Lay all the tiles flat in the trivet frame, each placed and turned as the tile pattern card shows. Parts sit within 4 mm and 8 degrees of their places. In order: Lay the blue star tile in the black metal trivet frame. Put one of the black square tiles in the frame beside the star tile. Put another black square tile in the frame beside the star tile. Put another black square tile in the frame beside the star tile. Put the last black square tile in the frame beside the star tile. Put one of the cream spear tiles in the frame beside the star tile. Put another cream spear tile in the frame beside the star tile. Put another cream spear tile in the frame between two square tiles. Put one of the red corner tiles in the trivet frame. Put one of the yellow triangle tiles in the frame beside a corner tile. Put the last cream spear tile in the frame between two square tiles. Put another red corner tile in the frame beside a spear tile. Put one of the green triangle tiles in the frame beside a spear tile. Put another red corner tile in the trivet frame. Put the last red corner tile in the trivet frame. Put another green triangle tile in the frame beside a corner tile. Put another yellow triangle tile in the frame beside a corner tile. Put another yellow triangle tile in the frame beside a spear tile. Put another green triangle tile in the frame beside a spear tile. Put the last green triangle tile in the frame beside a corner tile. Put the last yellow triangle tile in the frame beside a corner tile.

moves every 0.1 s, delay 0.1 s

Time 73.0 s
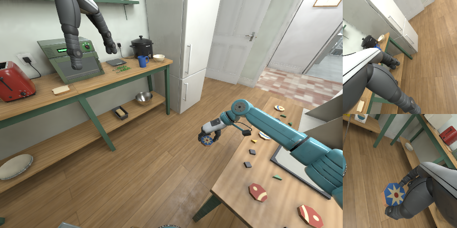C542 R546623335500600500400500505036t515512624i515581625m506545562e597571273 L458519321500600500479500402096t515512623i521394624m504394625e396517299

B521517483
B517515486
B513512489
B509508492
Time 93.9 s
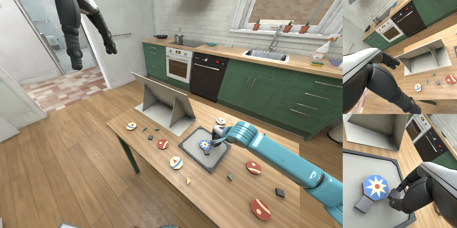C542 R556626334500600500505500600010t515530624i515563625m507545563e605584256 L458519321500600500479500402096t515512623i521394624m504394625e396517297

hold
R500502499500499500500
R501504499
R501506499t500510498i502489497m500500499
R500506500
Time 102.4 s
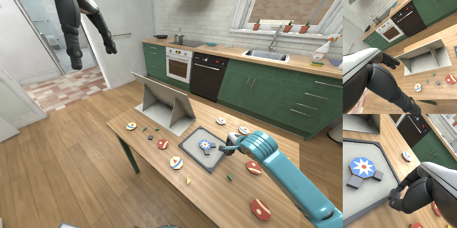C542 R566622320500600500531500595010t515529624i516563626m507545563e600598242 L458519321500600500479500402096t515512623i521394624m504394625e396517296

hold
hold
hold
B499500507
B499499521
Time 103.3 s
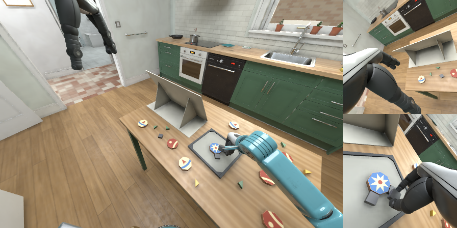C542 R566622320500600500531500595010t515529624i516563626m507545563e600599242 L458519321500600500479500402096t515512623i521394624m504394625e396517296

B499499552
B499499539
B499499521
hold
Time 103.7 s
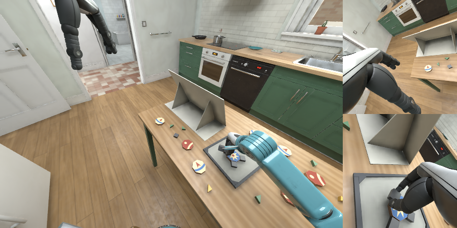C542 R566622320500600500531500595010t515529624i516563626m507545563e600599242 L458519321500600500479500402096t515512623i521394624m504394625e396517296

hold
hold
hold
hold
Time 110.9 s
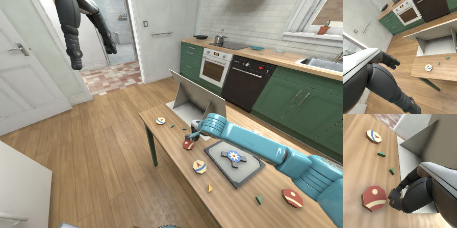C542 R535620336500600500479500598009t515530624i516564625m507544565e603575266 L458519321500600500479500402096t515512623i521394624m504394625e396517297

R555500485499461501500
R553501490499464501500
R551503495500465501500
R551506499500466500500
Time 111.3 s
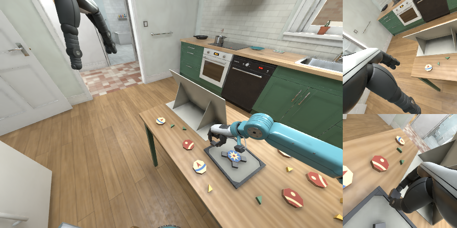C542 R558621329501600499430501571009t515530624i516564625m507544563e617567254 L458519321500600500479500402096t515512623i521394624m504394625e396517297

R547507500500469501500
R537508500500475501500
R526508500500482500500
R516508500500490500500t502510497m500501500
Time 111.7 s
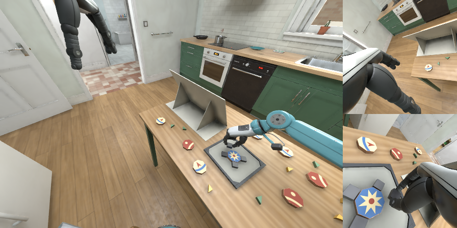C542 R576624328499600500407499538009t515530624i516564625m507544563e616567254 L458519321500600500479500402096t515512623i521394624m504394625e396517296

R508507500500495500500
hold
R500501500500500499500
hold
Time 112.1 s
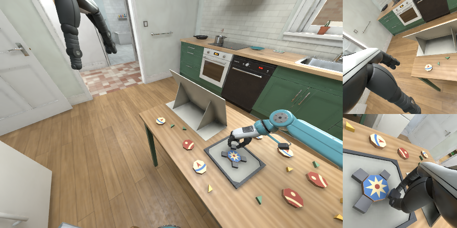C542 R579626328499600500405499531009t516531624i516565625m507545563e616568255 L458519321500600500479500402096t515512623i521394624m504394625e396516296

hold
R501501500
R502503500
R502505500500499500500
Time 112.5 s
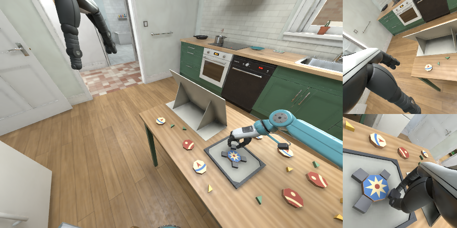C542 R579626328500600500405500531009t516531624i516565625m507545563e616568255 L458519321500600500479500402096t515512623i521394624m504394625e396516296

R501505500
R499505499
R499505499
R500505499
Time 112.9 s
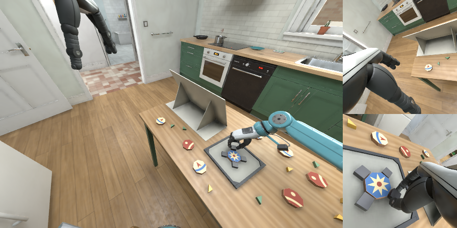C542 R579628328500600500405500531009t516531624i516565625m507545563e615569255 L458519321500600500479500402096t515512623i521394624m504394625e396516296

R500506500
hold
hold
hold
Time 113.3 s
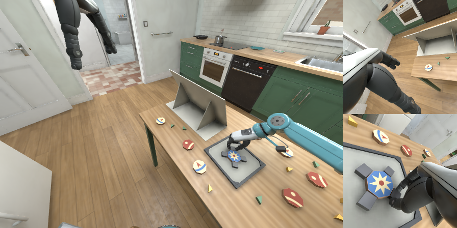C542 R579630328500600500405500530009t516531624i516565625m507545563e615570255 L458519321500600500479500402096t515512623i521394624m504394625e396516296

Rt500505499i500494498
R500499499t500501500i500499500
Rt500499500i500501500
R500499500t500499500i500502500
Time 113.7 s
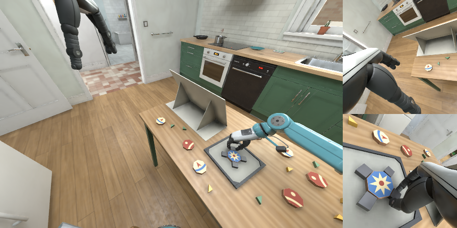C542 R579630328500600500405500531011t516530624i515566626m507545563e615570255 L458519321500600500479500402096t515512623i521394624m504394625e396516296

R500497501t500498500i500502500
R500493501t500497500i500502500
R500486500t500497500i500503500
R501482500500502500500i500501500m500499505
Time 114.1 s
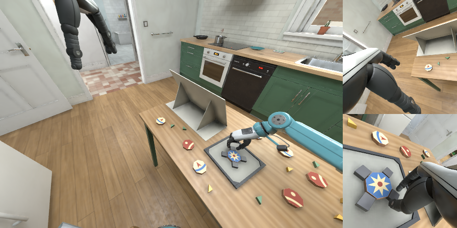C542 R579627328500600500405500530015t516527624i515569626m507545563e616569255 L458519321500600500479500402096t515512623i521394624m504394625e396517296

R510483505500508500500t500493500i500506500m500498507
R522486512500515500500t499487500i500511500m499498508e507489496
R535491519500525500500t499483500i500516500m499500506
R545494524500533500500t500485500i500514500
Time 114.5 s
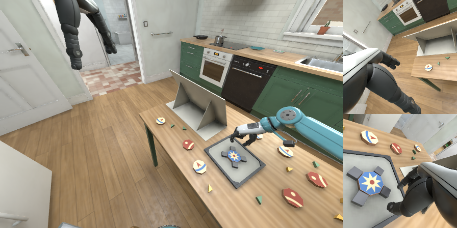C542 R588621332500600500414500550032t515515624i515580626m506543572e618565253 L458519321500600500479500402096t515512623i521394624m504394625e396516296

R552499527500538500500t500491500m500501502
R555501528500540500500
R554504528501540500500m500500501
R550506527501537499500
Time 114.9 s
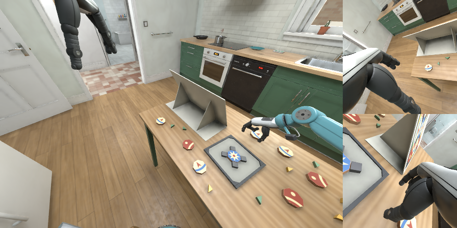C542 R610621343499600500455500589045t515506624i515588626m506544574e619564253 L458519321500600500479500402096t515512623i521394624m504394625e396517296

R540508522500530499500
R529508516500522499500
R518508510501513499500
R509507505501507499500
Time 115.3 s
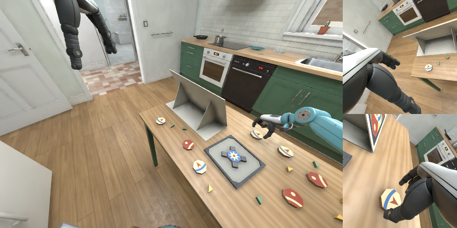C542 R624624350499600500487500599045t515506624i515588626m506544574e616564258 L458519321500600500479500402096t515512623i521394624m504394625e396516296

hold
hold
R500500500
hold
R500502500
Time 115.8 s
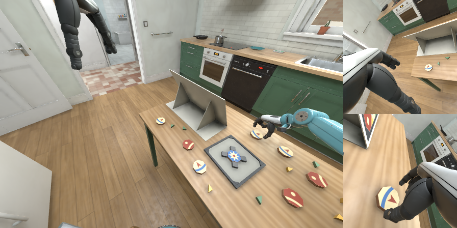C542 R625625350500600500489500599045t515506624i515588626m506544574e615564258 L458519321500600500479500402096t515512623i521394624m504394625e396517296

R500510501e497501503
R499518501
R500517501
R500511500t500503500i500498500
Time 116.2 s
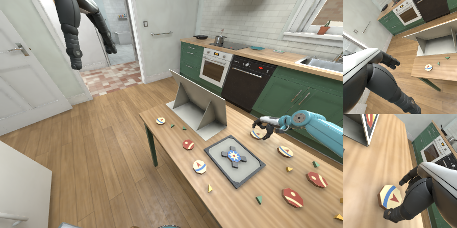C542 R624630351500600500489500599045t515506624i515588626m506544574e614566259 L458519321500600500479500402096t515512623i521394624m504394625e396516296

R500506500t500505500i500496500
Rt500505500
R500501500t500504500i500496500
Rt500504500i500496500
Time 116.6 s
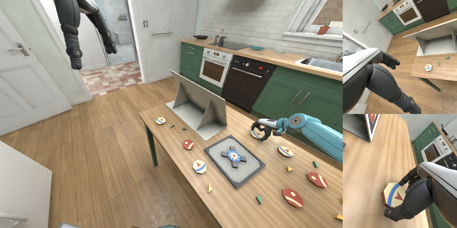C542 R625632351500600500489500599039t515510624i515584626m506544574e613567260 L458519321500600500479500402096t515512623i521394624m504394625e396516296

Rt500504500i500496500
Rt500499500i500500499
Rt500503500i500496500m500500499
Rt501508500i501492500m500500497
Rt501510499i501490499
Rm500500497
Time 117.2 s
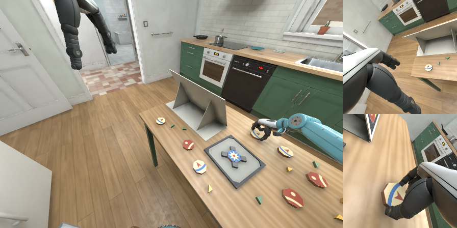C542 R625632351500600500489500599036t515512624i516581625m506544572e613567260 L458519321500600500479500402096t515512623i521394624m504394625e396516296

R500497500t500511499i500489499m500500497
R500493500m500500497
R500486500m500500497
R498481499500501500500t501511499m500500497
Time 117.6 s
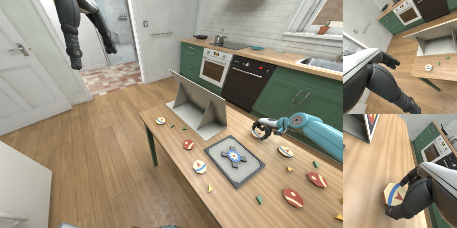C542 R625630351500600500489500599035t515512624i515581625m506544568e613566259 L458519321500600500479500402096t515512623i521394624m504394625e396516296

R490480496500506500500
R480483492499512500500m500500497
R470487488499518500500
R464491487500523500500
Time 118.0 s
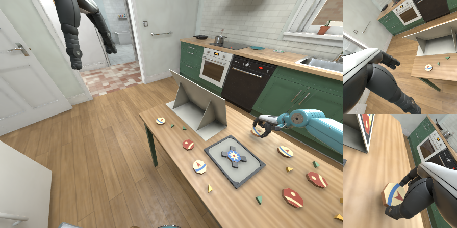C542 R617622348501600499505501600035t515512624i515581625m506544564e620561253 L458519321500600500479500402096t515512623i521394624m504394625e396516297

R457493485500527501500t500511499m500501498
R450494482500531501500
R446496481500534500500
R446500481500535500500
